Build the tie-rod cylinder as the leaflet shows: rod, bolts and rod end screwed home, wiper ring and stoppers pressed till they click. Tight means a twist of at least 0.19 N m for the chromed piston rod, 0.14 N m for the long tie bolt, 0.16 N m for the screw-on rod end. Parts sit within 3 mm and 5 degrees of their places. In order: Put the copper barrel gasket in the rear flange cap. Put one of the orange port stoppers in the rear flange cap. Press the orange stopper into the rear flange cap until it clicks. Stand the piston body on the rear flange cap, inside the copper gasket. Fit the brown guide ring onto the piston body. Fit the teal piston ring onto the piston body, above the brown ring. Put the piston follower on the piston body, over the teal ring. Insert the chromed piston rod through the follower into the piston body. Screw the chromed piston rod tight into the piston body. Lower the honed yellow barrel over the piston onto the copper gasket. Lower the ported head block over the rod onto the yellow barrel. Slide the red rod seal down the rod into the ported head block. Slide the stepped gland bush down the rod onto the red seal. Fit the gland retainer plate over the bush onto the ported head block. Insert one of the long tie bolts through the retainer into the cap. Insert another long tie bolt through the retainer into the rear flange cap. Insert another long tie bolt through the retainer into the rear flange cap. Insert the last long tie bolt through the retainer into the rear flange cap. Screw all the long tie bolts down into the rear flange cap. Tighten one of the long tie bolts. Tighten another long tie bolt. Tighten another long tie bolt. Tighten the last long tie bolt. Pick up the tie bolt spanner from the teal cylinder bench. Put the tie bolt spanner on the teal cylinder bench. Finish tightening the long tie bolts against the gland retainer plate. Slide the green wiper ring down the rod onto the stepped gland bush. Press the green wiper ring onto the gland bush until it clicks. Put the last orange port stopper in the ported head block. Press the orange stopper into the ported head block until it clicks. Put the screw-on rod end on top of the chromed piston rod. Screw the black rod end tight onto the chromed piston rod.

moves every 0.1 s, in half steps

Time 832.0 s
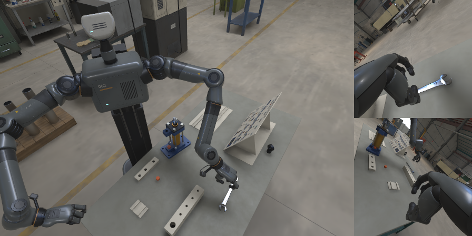C545 R380718323527596506594472519011t517527607i526566609m506544575r487540566e314642385 L547741366504600497407504538014t517475608i526433609m506456575r487460566e534638449

L548588517497488496500e489554484
L529576511e486546480
L511560504498496498500
L502532500
L498510500
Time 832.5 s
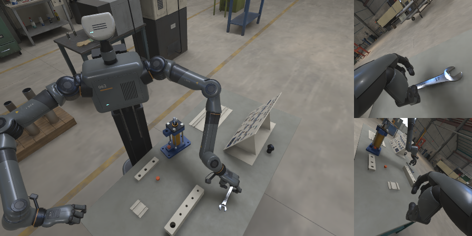C545 R380718323527596506594472519011t517527607i526566609m506544575r487540566e314642385 L552756368505600496406506533014t517475608i526433609m506456575r487460566e531649445

hold
hold
L500508498500500502500
L500520498
L500526500502500502500
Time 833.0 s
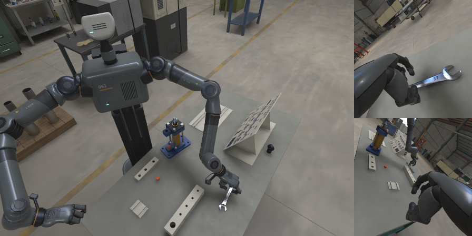C545 R380718323527596506594472519011t517527607i526566609m506544575r487540566e314642385 L552759368504600497406505533014t517475608i526433609m506456575r487460566e530651445

L500528500502500502500
L500526500
L498524500500500502500
L500516500
L500512500
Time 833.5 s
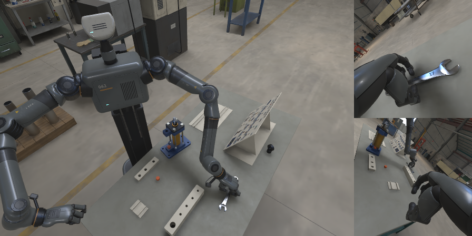C545 R380718323527596506594472519011t517527607i526566609m506544575r487540566e314642385 L552765367503600498406503533014t517475608i526433609m506456575r487460566e528656443

L500510500
L500508500
hold
L500502500
hold
hold
